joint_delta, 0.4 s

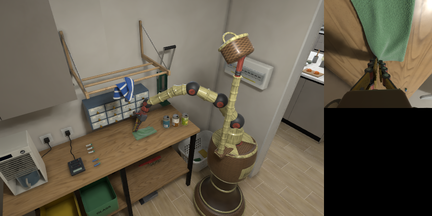R joints -44 41 19 64 28 39 122, 575 635 948, 5 45 -89, -99 12 1, 3. Torso joints 211. Camera -699 1149 2130, 70 -43 -57, -53 -85 0

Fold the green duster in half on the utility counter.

R475451502541460509509497
